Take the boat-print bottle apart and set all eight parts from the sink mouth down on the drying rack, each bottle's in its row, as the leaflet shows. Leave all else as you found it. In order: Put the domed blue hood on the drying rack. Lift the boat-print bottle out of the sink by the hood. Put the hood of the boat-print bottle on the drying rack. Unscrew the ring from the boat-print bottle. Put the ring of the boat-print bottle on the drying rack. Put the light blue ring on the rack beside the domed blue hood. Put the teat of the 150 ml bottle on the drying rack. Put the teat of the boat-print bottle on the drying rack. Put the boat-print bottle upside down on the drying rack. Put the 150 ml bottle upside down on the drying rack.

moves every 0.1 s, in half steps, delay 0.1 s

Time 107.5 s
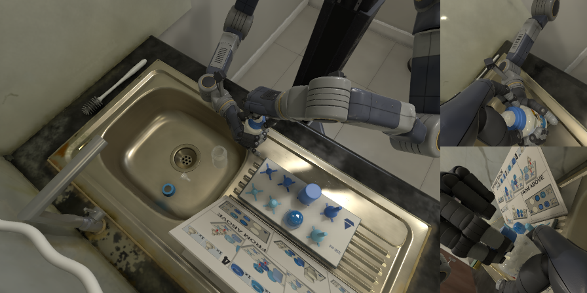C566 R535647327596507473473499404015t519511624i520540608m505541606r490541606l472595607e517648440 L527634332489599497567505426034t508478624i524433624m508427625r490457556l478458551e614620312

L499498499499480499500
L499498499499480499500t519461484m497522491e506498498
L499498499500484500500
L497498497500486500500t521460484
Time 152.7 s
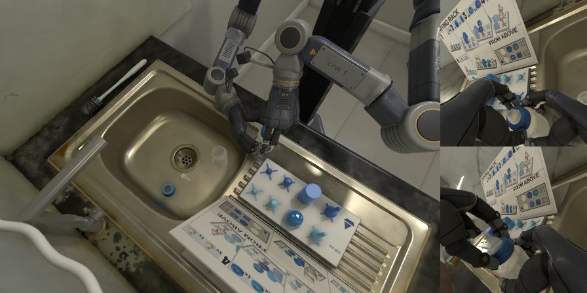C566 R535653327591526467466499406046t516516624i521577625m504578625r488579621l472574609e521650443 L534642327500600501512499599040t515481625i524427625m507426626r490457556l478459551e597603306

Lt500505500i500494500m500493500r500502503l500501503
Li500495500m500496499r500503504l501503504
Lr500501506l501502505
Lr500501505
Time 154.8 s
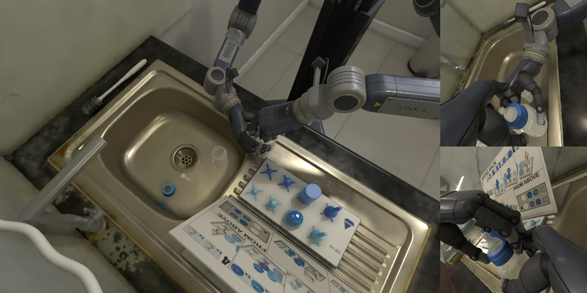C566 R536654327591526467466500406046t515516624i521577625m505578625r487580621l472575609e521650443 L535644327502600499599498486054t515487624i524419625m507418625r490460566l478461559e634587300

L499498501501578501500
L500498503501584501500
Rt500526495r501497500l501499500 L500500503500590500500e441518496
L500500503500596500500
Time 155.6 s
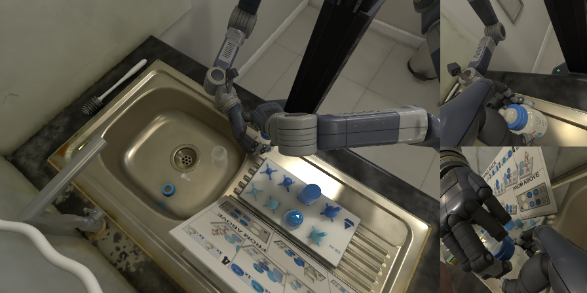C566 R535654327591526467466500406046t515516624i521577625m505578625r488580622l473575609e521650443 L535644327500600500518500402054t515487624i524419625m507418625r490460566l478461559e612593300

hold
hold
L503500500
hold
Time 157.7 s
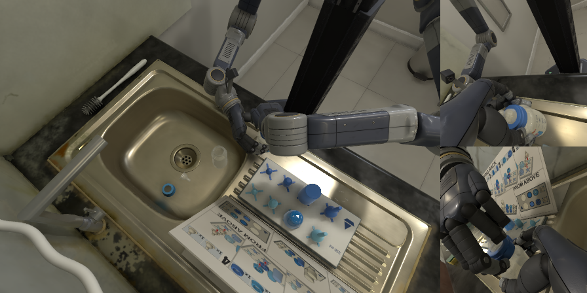C566 R535654327591525467466500406046t516516624i521577625m505578625r488580622l472575609e521650443 L535644327500600500505500400037t515479624i524427625m506426625r490460563l479461556e608592301

Lr500500497l500499498
Lt501483496r500500497l500500498
hold
Lr500499497l500499498
hold
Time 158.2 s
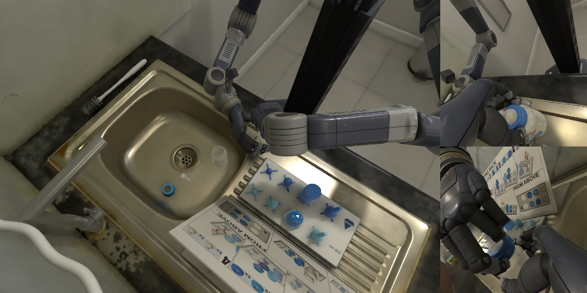C566 R535654327591525467466500406046t516516624i521577625m505578625r488580622l472575609e521650443 L535644327500600500505500400037t515479624i524428625m506426625r491460559l479461553e608592301

hold
Lr499499499l500499499
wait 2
Rm500492499l502498500 L501498501500464500500r500498499e534504496
L501498501500428500500
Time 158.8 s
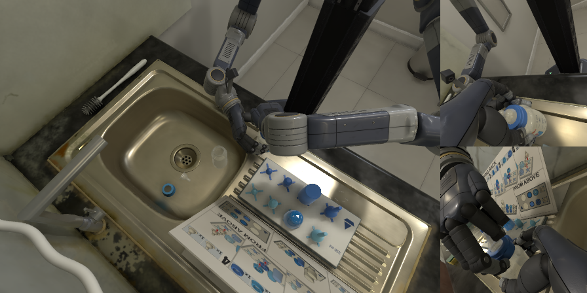C566 R535654327591525467466500406046t516516624i521577625m505578625r488580622l472575609e521650443 L535644327500600500505500400037t515479624i524428625m506426625r490459557l478459551e608592301

L504498502499416501500e580504496
L501496501499414501500
Ri500486498l500499500 L501498501500414500500e571488501
L500498503501416501500
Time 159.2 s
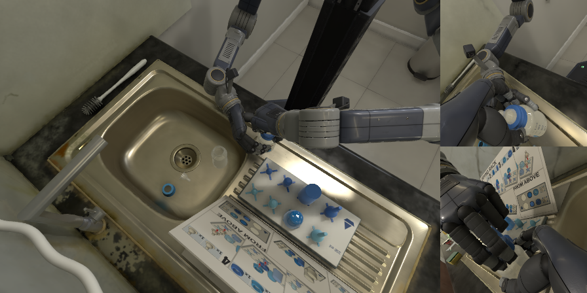C566 R536654327591526467466500406046t516516624i521577625m505578626r488580622l473575609e521650443 L535644327501600499552499415037t514478624i524428625m506426625r490457556l478459551e624593300

L500498503499420501500e548466500
L500498503499424501500
L500498503500426500500e517474498
R500498503500500500500 L501498501501428501500
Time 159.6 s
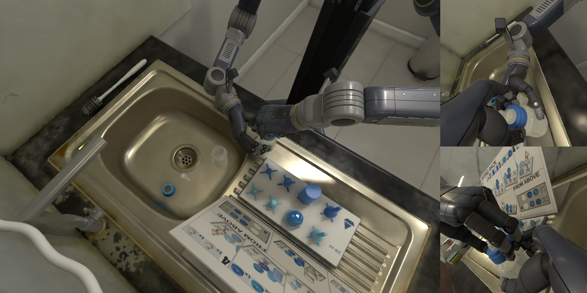C566 R536654327591526467466500406046t516517624i521578625m504578626r488580622l473575609e521650443 L535644327501600499594499467037t514478624i524428625m506426626r490457556l478459551e634586300

L501498501500426500500
L500498503500422500500t503484497m500510497
L500498503500418500500
L499498501499416501500
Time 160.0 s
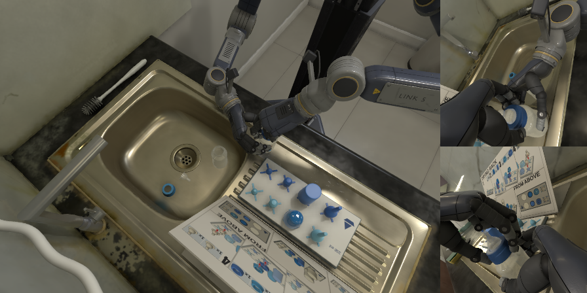C566 R536654327591526468466500406046t516517624i521578626m504578626r488580622l473575609e521650443 L535644327501600500598499522037t515478624i524428625m506426626r490457556l478459551e632586300

L499498501499416501500
L500498503500414500500e406524506
L500496503499414499500
R500500503 L500494503499414499500e400520519
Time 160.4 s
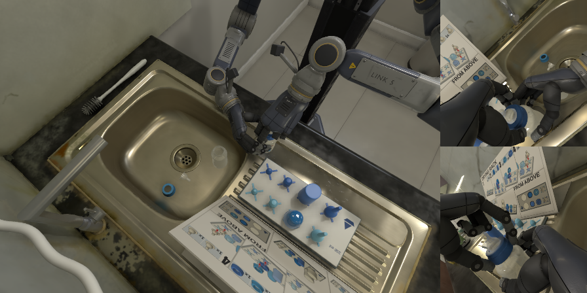C566 R536653327591526467466500406046t515516624i521577626m505578626r488580622l473575609e521650443 L535643327500600501572499569037t515479624i524428625m506426626r490457556l478459551e616594300

L500492503497424500500e413492516
L501492501497456500500e450480507
hold
hold
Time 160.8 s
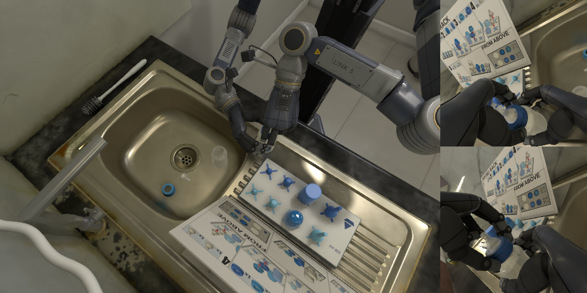C566 R535653327591526467466499406046t515516624i521577626m505578626r488580622l473576609e521650443 L534643328500600501521499598037t516478624i524427625m506426626r490457556l478459551e599594303

L503498500500500500500
hold
hold
hold
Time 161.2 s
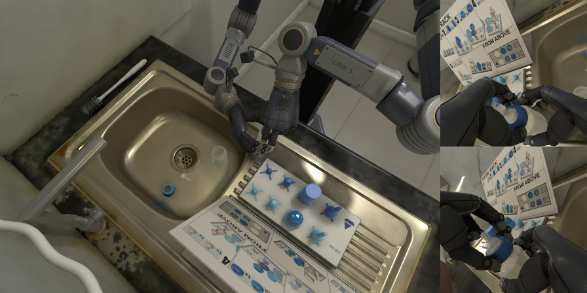C566 R536653327591526467466499406046t515516624i521577626m505578626r488580622l473576609e521650443 L535643328500600501520499598037t516479624i524428625m506426626r490457556l478459551e599594303

hold
Rl498498500 Lt500492498i499505499m500505498
Lt499500500i500501500m500501500
Lt500501500i500498500m500498500
Lt500502500i500497500m500497500
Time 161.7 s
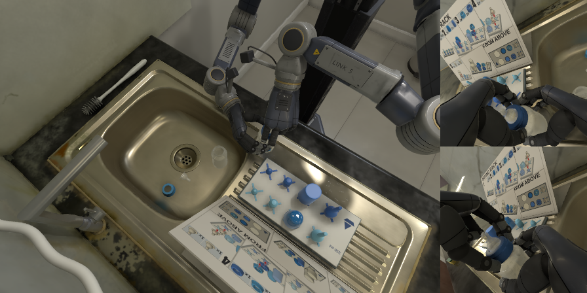C566 R536653327591526467466499406046t516516624i521577626m505578626r488580622l472575609e521650443 L534643328500600501520499598039t516480624i524427626m506426626r490457556l478459551e599594303

Rr500496499l500497500 Lt500503500i500496500m500496500
Lt500507500i500493500m500493500r500501502l500501502
Li500495500m500495500r500500504l501503503
Lm500498500r500501503l500502505
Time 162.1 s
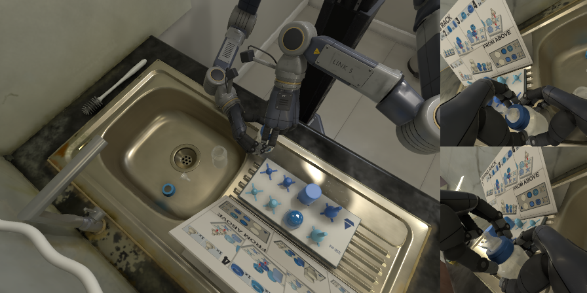C566 R535654327591526467466500406046t516516624i521577625m505578626r488579622l472574609e521650443 L535642328500600501520499598050t516485624i524420626m506419626r490458557l478459552e599594303

Lt499502500r500502506
Lr500502505l500500502
Lr500501505l501500502
Lr500500502
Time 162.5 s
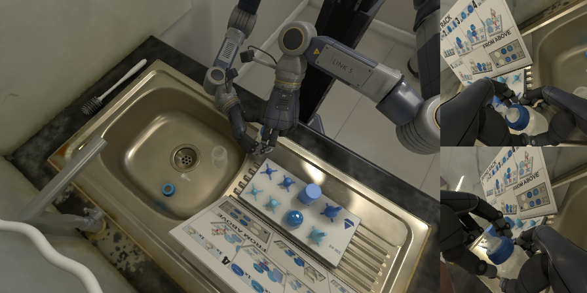C566 R535654327591526467466500406046t516516624i521577625m505578626r488579621l472574609e521650443 L534643328500600501520499598054t515488624i524419626m506419626r490460564l478461556e599594303

Lr500500502l501500502
hold
Ll500500501
Rm500492498l501498500 L501500501500522500500l500500501
L501500501500560500500e561480481
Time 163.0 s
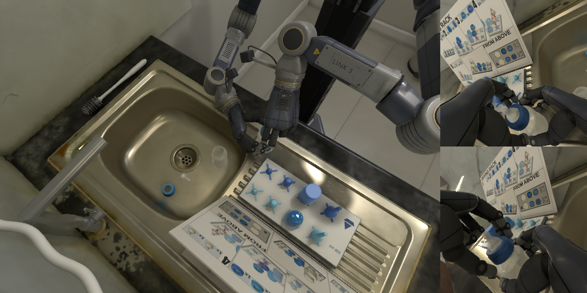C566 R535654327591526467466500406046t516516624i521577625m504578626r488579621l472574609e521650443 L534643328500600501522499597054t515488624i524419626m506419626r490460566l479461559e599594303

L503502500499586501500
L504502502499596501500e609470481
L504502502500596500500
L501502501500596500500e598462496
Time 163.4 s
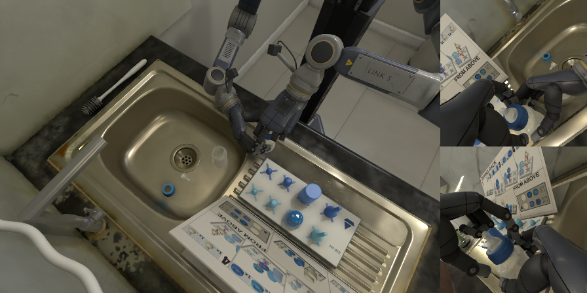C566 R536654327591526467466500406046t516516624i521577625m504578626r488579621l472574609e521650443 L535643328501600500576499565054t515488624i524419626m506419626r490460566l479461559e616589299

L500500503501590501500e575450500
L501498501501580501500e547442501
L501498501501572501500
L500498500501568501500
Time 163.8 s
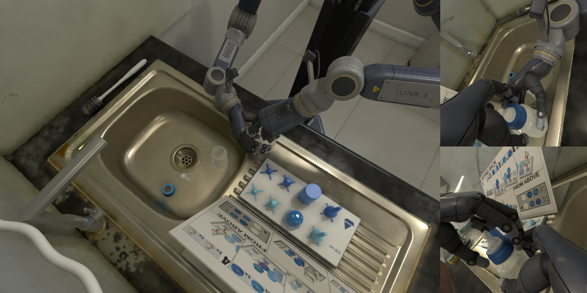C566 R536654327591526467466500406046t516516624i521577625m504578626r488579621l472574609e521650443 L535644328502600499600498507054t515488624i524419626m506419626r490460566l479461559e631579299

L499496501501566501500
L499496501501566501500e496548501
L499498501501574501500e487588503
L501500501501584501500
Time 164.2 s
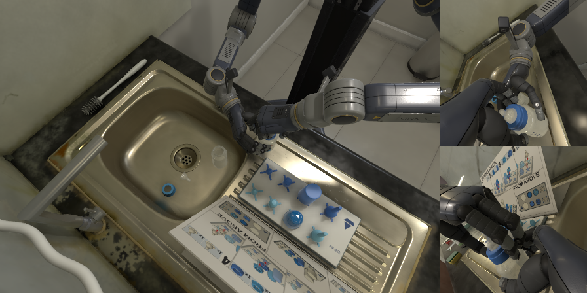C566 R535654327591526467466500406046t516516624i521577625m504578626r488579621l472574609e521650443 L535643327501600500593499465054t515488624i524419626m506419626r490460566l479461559e633580299

L503500503500592500500
L500500503499596501500
L498500504499596501500e409504500
L500500503499596499500
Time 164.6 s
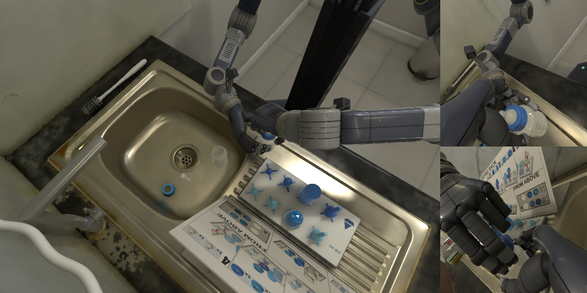C566 R536654327591526467466500406046t516516624i521577625m504578626r488579621l472574609e521650443 L535644327500600500552500414054t515488624i524419626m506419626r490460566l479461559e622593300

L500498503499568499500
L500498503500528500500
hold
hold
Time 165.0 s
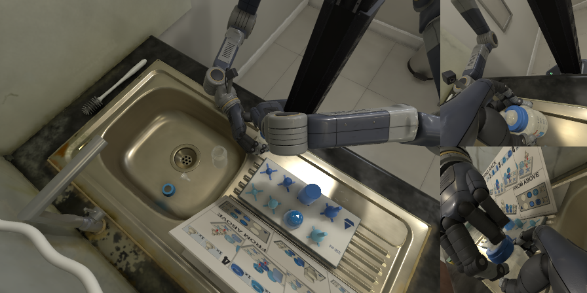C566 R535654327591526467466500406046t516516624i521577625m504578626r488579621l472574609e521650443 L534644328500600500506500400054t515488624i524419626m506419626r490460566l479461559e608592301

Lt500498500i500502500m500502500
Rt498526495r500497500l501498500 Lt500495500i500505500m500506500
Lt500495500
Lt500495500i500505500m500506500
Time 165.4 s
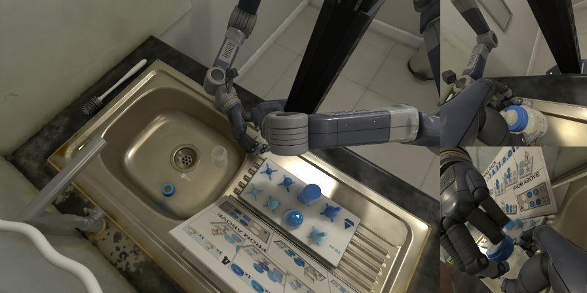C566 R535654327591526467466500406046t516516624i521577625m504578626r488579622l472574609e521650443 L535644327500600500506500400048t515485624i524422626m506423626r490460566l479461559e608592300

Lt500496500i500506500m500506500
Lt500496500i500506500m500506500
Lt500501500i500506500m500501500
Lt500498500i499502500m500502499
Lt501490499i499504499m500505498r500500498l500499499
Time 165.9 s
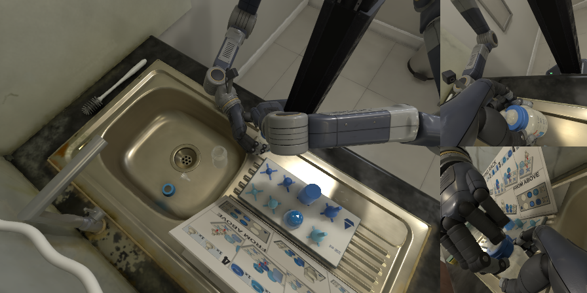C566 R535654327591526467466500406046t515516625i521577625m504578626r488579622l473574609e521650443 L535643328500600500506500400040t515483625i524429626m506428626r490460566l479461559e608592301

Lt501485497i499505498m500507497r500500497l501500497
Lt501487497i499506498m500507498r500500497l501500497
Lt500487497i499507498m500508498r500500497l501500497
Lt500487498r500500497
Lr500500497l500500498
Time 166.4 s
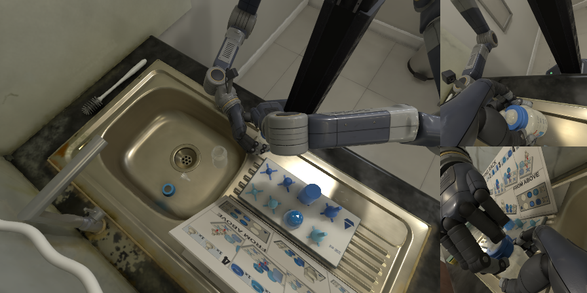C566 R535654327591526467466500406046t515516625i521577625m504578626r488579622l473574609e521650443 L535644327500600500506500400037t515481624i524429625m507428625r490460563l479461556e608592300

Lr500500497l500500498
hold
L501498501500476500500r500499497l500499498e523494496
L501498501500440500500
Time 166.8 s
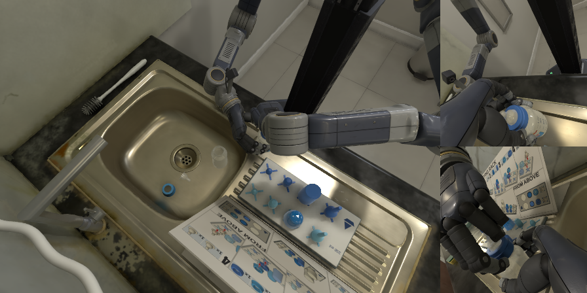C566 R535654327591526467466500406046t515516625i521577625m504578626r488579622l473574609e521650443 L534644328500600500508500400037t515481624i524429625m507429625r491460559l479461553e608592300

L503498500500420500500t502485497i499507499m499509498
L503498500500416500500t502484497i499508499m499510497r499499499l500499499e577500499
L501498501500414500500t502482496i499509498
L500498503499414501500m500510497l500499499
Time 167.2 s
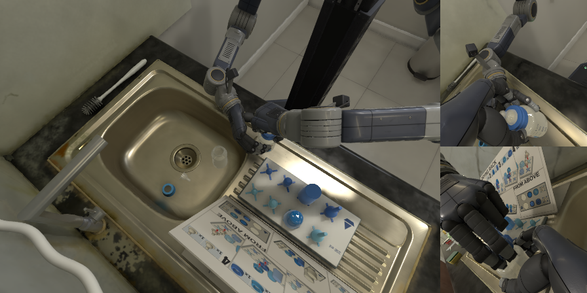C566 R536654327591526467466500406046t515516625i521577626m504578626r488579622l473574609e521650443 L535643327501600500562500421037t515481624i524429625m506429626r490459557l479459552e622592300

L500498503499418501500r500499499l500499499e547466501
L501498501500424500500
L503498503500426500500e518470500
L503500503500428500500
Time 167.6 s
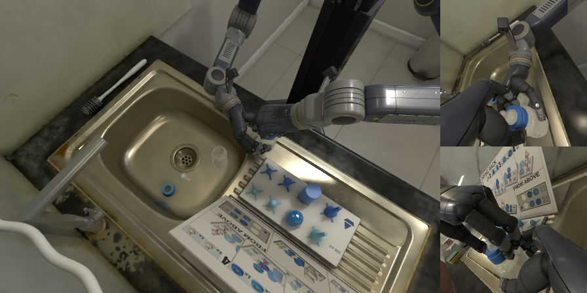C566 R536654327591526467466500406046t515516625i521577626m504578626r488579622l473574609e521649443 L535643327501600500595499470037t515480624i524429625m506429626r490458556l478458551e633585300

L503498503500428500500
L500498503500424500500
L500498503500420500500
L500498503500418500500
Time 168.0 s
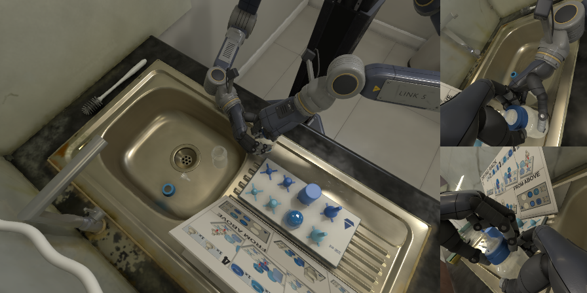C566 R536654327591526467466500406046t515516625i521577625m504577626r488579622l473574609e521650443 L535643328501600500598499517037t515480624i524429625m506428626r490458556l478458551e632584299

Rt500526494i499487498l500499500 L500498503500414500500
L500498503499414499500e406528503
L501498501499414499500
L501496501499414499500e398522518
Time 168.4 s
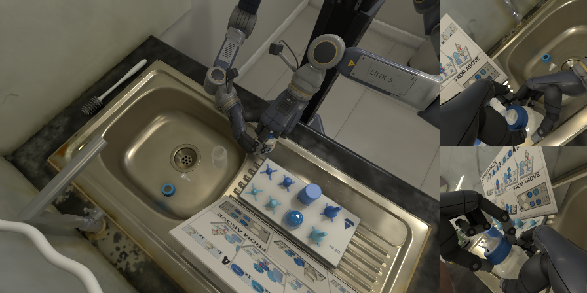C566 R536654327591526467466500406046t515516625i520577626m504577626r488579622l473575609e521650443 L535643328499600501564500577037t515480624i524429625m506428626r490458556l478458551e617591300

L503494503500418497500e404496518
L501494504500446497500e434482513
hold
L505500503499496499500t500485497i499508499m500509497r500499499
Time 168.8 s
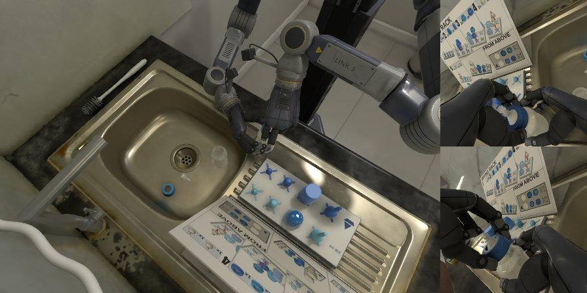C566 R535654327591526467466500406046t515516624i520577626m504577626r488579622l472575609e521650443 L534642328499600501522500597037t515480624i524429625m506428626r490458556l478458551e599592303

Lt500488498i499507499m500508498
hold
Lt500486497i499508498m499509497
L499498501t500484497i499509498m499510497e500494497
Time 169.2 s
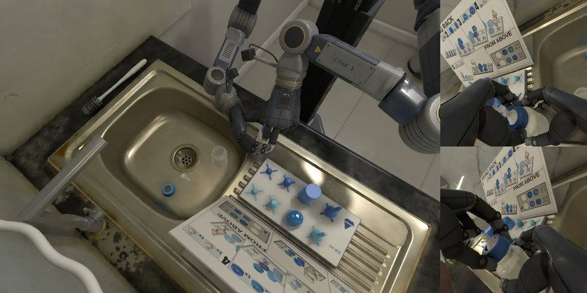C566 R536654327591526467466500406046t515516624i520577626m504577626r488579622l472575609e521649443 L535642328500600500521500598037t515480624i524429626m507428626r490457555l478458551e599592303

L500498500t500482496m499511496e497482497
L500496500t500485497i499508498m500509497e499478496
L501492501t500487498i499506499m500508498e497476497
L501490501e497476497
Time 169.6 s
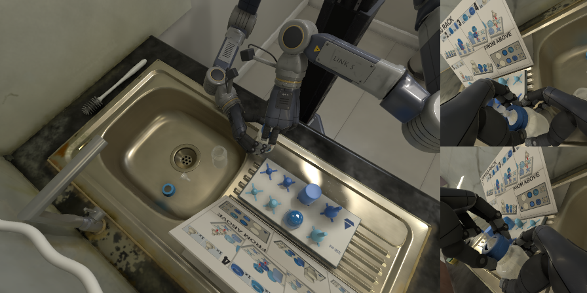C566 R535654327591526467466500406046t515516624i520577626m504577626r488579622l472575609e521650443 L534641327500600500521500598037t514480624i524430625m506429626r490457555l478458551e598589302

Rt501526494l499498500 L501490501t501487498e497476497
L501490501e499480499
L501492501e499476499
L501492501e497476500
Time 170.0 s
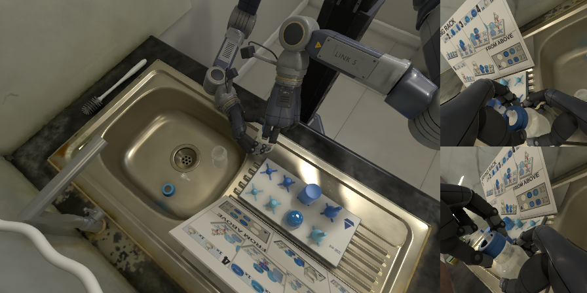C566 R535653327591526467466500406046t515516624i520577626m504577626r488579622l471574609e521650443 L534639327500600500521500598037t514481624i524430626m506429626r490457555l478458551e598584302

L501492501e497476500
hold
hold
hold
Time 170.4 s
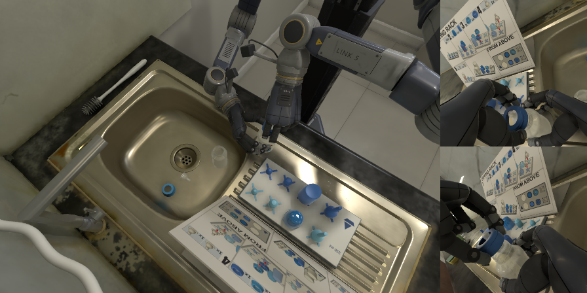C566 R535654327591526467466500406046t516516624i520577626m504578626r488579622l471574609e521650443 L534638327500600500521500598037t514481624i524430626m506429626r490457555l478458551e597579302

Rt500515498i500493499m500495499r500498500l500499500 L501492501500506500500
Rt500501500i500499500m500499500r500499500l500499500 L501486501500510500500
Rt500499500i500501500m500501500r500501500l500502500 L501484501500512500500
Rt500498500i500503500m500503500r500503500l500503500 L501484501500512500500
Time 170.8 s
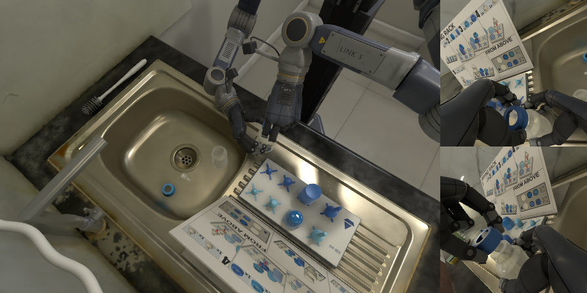C566 R535654327591526467466500406049t516514625i520578626m504578626r488580622l472574609e521650443 L534637327500600500525500597037t514481624i524430626m506429626r490457555l478458551e598578301

Rt500498500i500504500m500504500r500505500l500505500 L501484501500512500500
Rt500494500i500507500m500507500r500507500l500510500 L501484501500512500500
Rt499487500i500513500m500513500r500513500l501514499 L503484503500512500500
Rt499490500i500510500m500510500r500509500 L503484503500512500500
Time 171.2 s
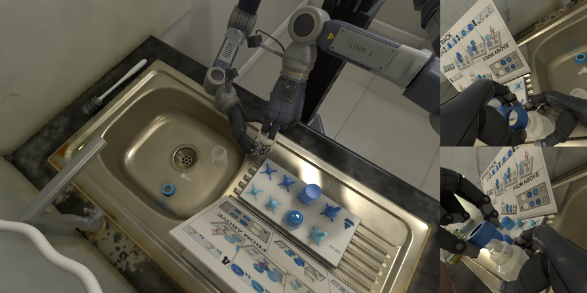C566 R535654327591526467466500406060t516510625i520584626m504584626r487586622l472584609e521650443 L534633327500600500534500594037t514481624i524430626m506429626r490457555l478458551e601576301

Rr500504500 L501484501500510500500
Ri501501500l500502499 L501482501500510500500
Rl500502499 L501482501500512500500
Rl500503499 L500484503500512500500e516484497
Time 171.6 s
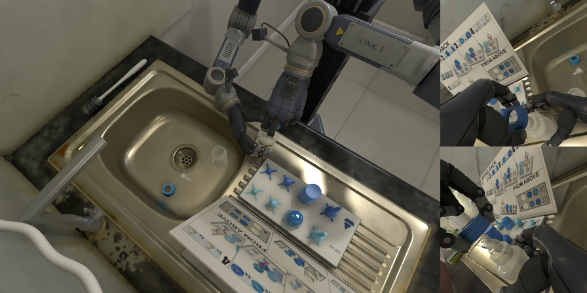C566 R535654327591526467466500406076t515501625i521592626m504592626r487593622l473592608e521650443 L535630327500600500542500591037t514481624i524430626m506429626r490457555l478458551e604575300

Rl500502500e496498498 L500484503500512500500
L501484501500510500500
L501490501500506500500
hold
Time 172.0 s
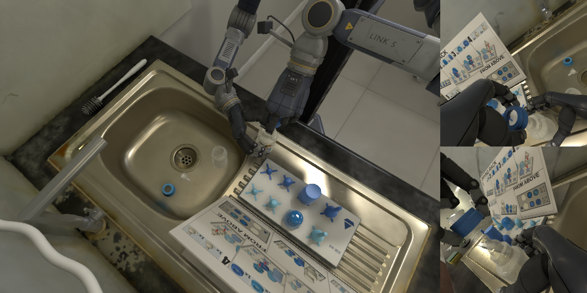C566 R535654327591526467466500406076t515501625i521592626m504592626r487593622l473594608e521649443 L534627327501600500549500587037t514481624i524430626m506429626r490457555l478458551e607571300

hold
R485492508 L503498495500510500500
R469486514 L506496486500518500500
R464484516 L509496484501522501500
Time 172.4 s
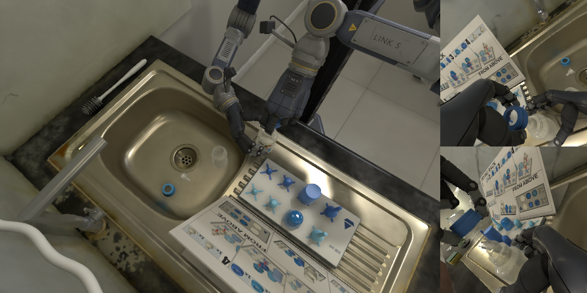C566 R533653328591526467466500406076t515501625i521592626m504592626r487593622l473593608e521649443 L535627326501600500554499584037t514481624i524430626m506429626r490457555l478458551e608571299

R466484516 L509496484501522501500
R465484515 L508496482499522501500
R464484513500498503500 L507498483499522501500
R457482506496494517500 L510504481500522500500
